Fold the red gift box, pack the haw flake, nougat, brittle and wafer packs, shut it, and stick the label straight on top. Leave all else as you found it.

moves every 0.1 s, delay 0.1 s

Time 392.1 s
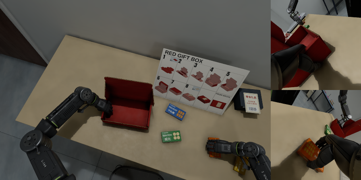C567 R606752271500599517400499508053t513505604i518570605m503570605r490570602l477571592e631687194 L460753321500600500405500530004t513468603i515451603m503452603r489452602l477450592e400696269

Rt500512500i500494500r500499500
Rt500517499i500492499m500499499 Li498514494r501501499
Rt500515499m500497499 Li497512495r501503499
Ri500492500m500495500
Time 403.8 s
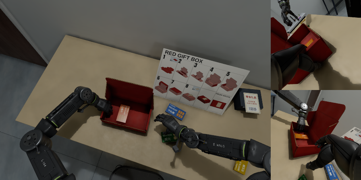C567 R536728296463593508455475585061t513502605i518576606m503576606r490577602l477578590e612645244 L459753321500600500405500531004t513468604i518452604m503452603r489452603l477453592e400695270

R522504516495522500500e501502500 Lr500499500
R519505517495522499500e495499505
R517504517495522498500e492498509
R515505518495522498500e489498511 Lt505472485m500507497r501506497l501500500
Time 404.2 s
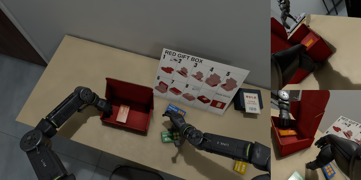C567 R543729302465593512479480596061t513502605i518576606m503576606r490577602l477578590e611645245 L459753321500600500405500531004t513468604i518452604m503452603r489451603l476453592e400695270

R513504519495522498500e488499513
R512505519495522498500e487501514
R511504519494522498500e488502514 Lr501503499
R512504519494522497500e488504514
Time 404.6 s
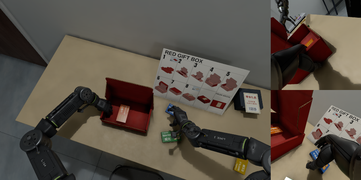C567 R548731309470594514504486599061t513502605i518576606m504576606r490577602l477578590e608645249 L459753321500600500405500531004t513468604i518452604m503452603r489453602l477452592e400695270

R512504519494522497500e489507513
R512505519494522497500e489509514
R512506519495521498500e490513514
R512508519495521498500e490516515
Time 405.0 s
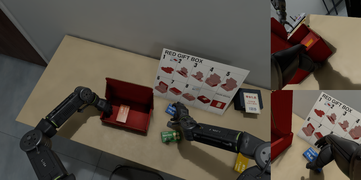C567 R552733316477596514529493595061t513502605i518576606m504576606r490577602l477578590e604647253 L459753321500600500405500531004t513468604i518452604m503452603r490452602l477452592e400695270

R511513517495519498500e492522514
R509518514496516498500e494528513
R506522509498511498500e498532510
R503522504e502532506
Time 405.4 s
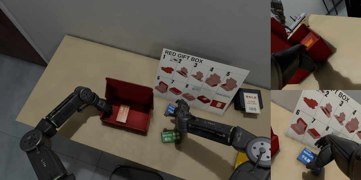C567 R555738322482598512549498587061t513502605i518576606m504576606r490577602l477578590e602656257 L459753321500600500405500531004t513468604i518452604m503452603r490452602l477452592e400696270

R501516501500502500500e504525502
R501509499
hold
hold
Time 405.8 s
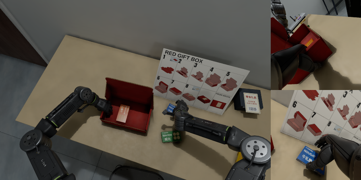C567 R556743323483598512551498586061t513502605i518576606m504576606r490577602l477578590e603662258 L459753321500600500405500531004t513468604i518452604m503452603r490452602l477452592e400695270

Lt505471485m501508496r500502499
hold
R500501499t500496500i499504500m500504500r500504500l500503499
R500505499
R500509499e501513501
R501511499e502516500
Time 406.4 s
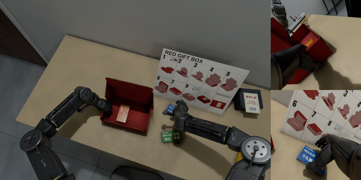C567 R556744323483598512551498586068t512499605i517580606m503580606r489580603l477581589e603663258 L459753321500600500405500531004t513468604i518452604m503452603r489452602l477452592e400695270

R501512499e503517499
R501513498
R500512498 Lt505471484r500501500
R500513498
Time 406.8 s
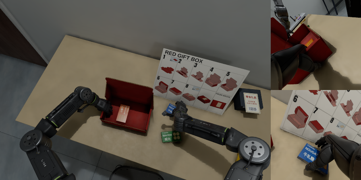C567 R556749323483598512551498586069t512498605i517580606m503580606r489581602l477582589e604668258 L459753321500600500405500531004t513468604i518452604m503452603r489452602l477452592e400696270

R500512499
hold
R501503499
hold
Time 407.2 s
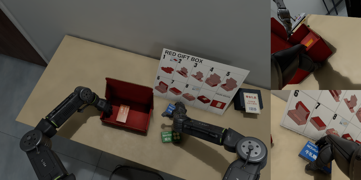C567 R556752323483598512551498586069t512498605i517580606m503580606r489581602l477582589e603671258 L459753321500600500405500531004t513468604i518452604m503452603r489452603l477452592e400696270

hold
Rt500503500i500498500m500497500r500497500l500498501
Rt500504500i500497500m500495500r500496500l500497501
Rt500504500
Rt500504500i500497500m500495500r500496500l500497501
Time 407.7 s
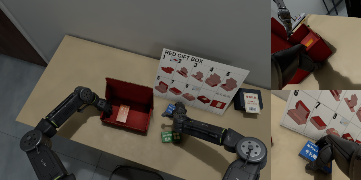C567 R556752322483598512551498586063t513501605i517578606m503577606r490578602l477579590e604671258 L459753321500600500405500531004t513468604i518452604m503452603r489452603l477452592e400696270

Rt500504500i500497500m500495500r500496500l500494502
Rt500504500m500495500r500496500l500491501
Rt500504500i501497500m500495500r500496500
Rt500504500i501497500m500500499r500496500l500495500
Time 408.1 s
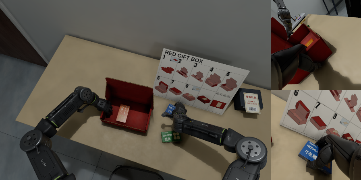C567 R556752322483598512551498586056t513505605i517575606m504572606r490573602l477571592e604671258 L459753321500600500405500531004t513468604i518452604m503452603r489452603l477452592e400696270

Rt500499500r500495500l500501500
Ri500497500m500501500r500495500
Ri500497500r500500499l500501500
Ri500497500r500501500
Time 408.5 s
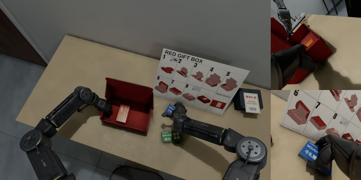C567 R556752322483598512551498586056t513504605i518572606m503572605r489569603l477571592e604671258 L459753321500600500405500531004t513468604i518452604m503452603r489452603l477452592e400696270

Ri500496500
Rt500503500i499500500m500499500r500499500l500499500 Lm501508495r500500501
Rt500509500i500498500m500498500r500499500
Rt500515499i500495499m500496499r500498500
Ri500493499r500498500l500499500 Lr499498500
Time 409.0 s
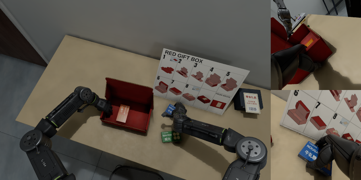C567 R556752322483598512551498586053t513505605i518571606m503571605r489570602l477570592e604671258 L459753321500600500405500531004t513468604i518452604m504452603r489451604l477452592e400696270

R500494499t500514499i500491499m500495499
R500485499i500490499 Lt504472485i499517491m499507497r501503498
R500472497r500497500l500499500e504482496 Lr502507497
R500461496e505474494
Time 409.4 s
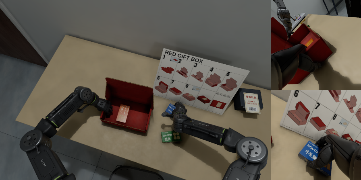C567 R556750322483598512551498586051t513506604i518570605m503570605r489570602l477569592e604668257 L459753321500600500405500531004t513468604i518452604m504452603r489452603l477452592e400696269

R496457489500498500500i500492500l500499500
R492458481500497500500 Lt504471485r500503499
R487464472500495500500
R485469465500494500500
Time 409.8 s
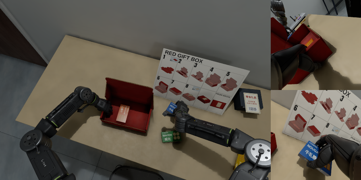C567 R554736318482598512550498587051t513506604i518570605m503570605r489569602l477569591e607660254 L459753321500600500405500531004t513468604i518452604m503452603r490453603l477452592e400696270

R480475463500494500500e504483493
R474480463500494500500
R467486466499494500500
R462492469499493500500
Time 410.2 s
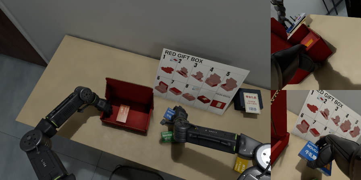C567 R547728307482598512544497590051t513506604i518570605m503570605r489569602l477569591e608655252 L459753321500600500405500531004t513468604i518452604m503452603r489453603l477452592e400695270

R459496472499493500500e477495518
R457498473500494500500e468487522
R455498476500494500500e458478523
R454498479500494500500e453476523
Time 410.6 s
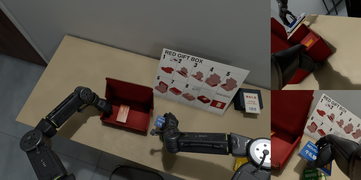C567 R533726297481598510537498593051t513506604i518570605m503570605r489569602l477569591e598651259 L459753321500600500405500531004t513468604i518452604m503452603r489453603l477452592e400695270

R454498489499494500500e454484521
R454499500499495500500e457494519
R455500511500495500500e460502518
R455501518500495501500e462506516
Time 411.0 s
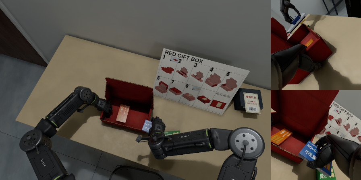C567 R517726294481598508531498595051t513506604i518570605m503570605r489569602l477569591e582647266 L459753321500600500405500531004t513468604i518452604m503452603r489453603l477452592e400695270

R457501522500495501500e464508514
R458502524500495501500e466510512
R466506529e473519511 Lt504471484i498518491m501508496r500502499
R476512534501497500500
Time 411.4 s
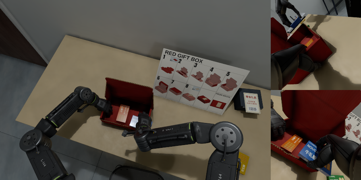C567 R502727302480598506525499597051t513506604i518570605m503570605r489569602l477569591e570650271 L459753321500600500405500531004t513468604i518452604m503452603r489453603l477452592e400695270

R489522534
R499531528
R506536517501500501500
R510536507e507536503
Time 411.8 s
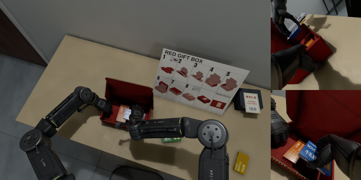C567 R497735313481598506523499597051t513506604i518570605m503570605r489569602l477569591e567660273 L459753321500600500405500531004t513468604i519452604m503452603r489452603l477452592e400695270

R512530501e510533501
R511523498
R508514498
hold
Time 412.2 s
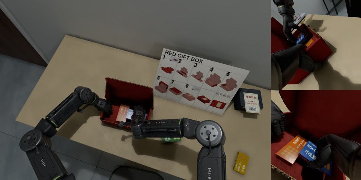C567 R500745314480598506524498597051t513506604i518570605m503570605r489569602l477569591e570669273 L459753321500600500405500531004t513468604i519452604m503452603r489452603l477452592e400696269

hold
hold
hold
R501501499 Lr500501500
R501503499
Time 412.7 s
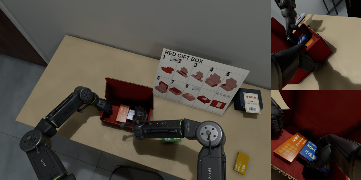C567 R501746314480598507524498597051t513506604i518570605m503570605r489569602l477569591e570669273 L459753321500600500405500531004t513468604i519452604m503452603r489452603l477452592e400696270

R502505498
R502506498e502510500 Le502501501
R502506498e504513499
R502506499e503515499
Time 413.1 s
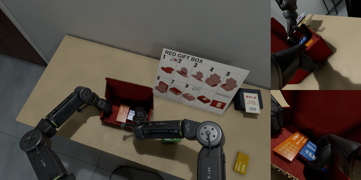C567 R501748313480598507524498597051t513506604i518570605m503570605r489569602l477569591e571672273 L459753321500600500405500531004t513468604i519452604m503452603r489452603l477452592e400696269

R501506499e503513499
R502506499t499514499i499491499m500497500r501497499l500499500
R501506499 Lr500500501
R501505499
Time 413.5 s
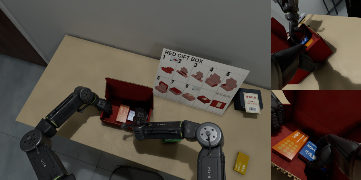C567 R502751313480598507524498597051t513506604i517570605m503570605r490569602l477568591e572675273 L459753321500600500405500531004t513468604i519452604m503452603r489452603l477452592e400696269

R501506499
R501506499 Lr500498500
R501499499
Lt503472485m501506497r501502498
